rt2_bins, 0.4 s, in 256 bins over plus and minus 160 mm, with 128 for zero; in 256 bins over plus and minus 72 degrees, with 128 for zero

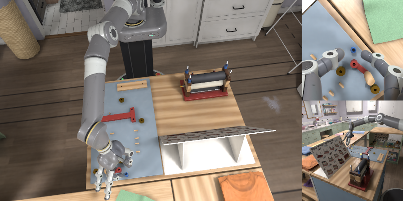R 859 -124 86, 23 24 -94, 71 -71 -1, 32, tips 0 -29 176, 30 124 157, 0 27 178, -30 124 157. Base. Camera 1158 -5 1055, -54 4 -84, 13 99 -4

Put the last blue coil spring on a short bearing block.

0 129 127 124 128 128 128 200 128 128 128 128 128 128 128 128 128 128 128 128 128 128 128
